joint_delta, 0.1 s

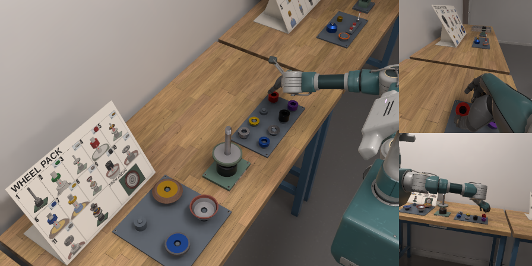R joints 76 73 -93 87 -145 67 -40, 591 -542 79, 55 -4 -83, -8 -100 0, 34, tips 15 13 125, 15 81 125, 6 43 74, -10 40 66, -21 39 60. Torso joints 747. Base. Camera 32 709 1244, 41 -55 -73, -81 -58 -2

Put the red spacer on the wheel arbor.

R483492495490489486518499t500500500i500500500m500500500r500500500l499499499 B500500500
